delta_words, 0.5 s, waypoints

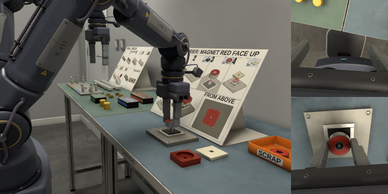R 79 222 729, 0 100 0, 48 0 -88, 41. L -178 60 963, 0 100 0, 55 0 -84, 110. Camera 275, 0 20 98, 100 -1 0

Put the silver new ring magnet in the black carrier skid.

R right 1 down 7 away 1 tipaway 0 close 6 L right 0 tipaway 0
